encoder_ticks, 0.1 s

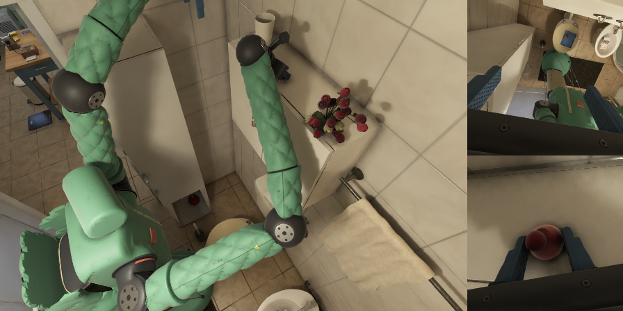R joints 116 12 -64 79 -109 98 51, 818 104 1431, 69 15 -71, 22 -98 0, 45. L joints 169 -10 146 60 16 115 154, 617 347 1605, 0 0 -100, 0 -100 0, 110. Torso joints 945. Camera 352 -458 1990, 23 50 -83, 88 -47 -4
3364,2187,1316,2943,809,3168,2628,45,3973,1932,3710,2734,2232,3356,3806,110,945

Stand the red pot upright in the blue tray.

3365,2187,1316,2943,810,3169,2629,35,3974,1932,3710,2734,2232,3356,3806,110,945
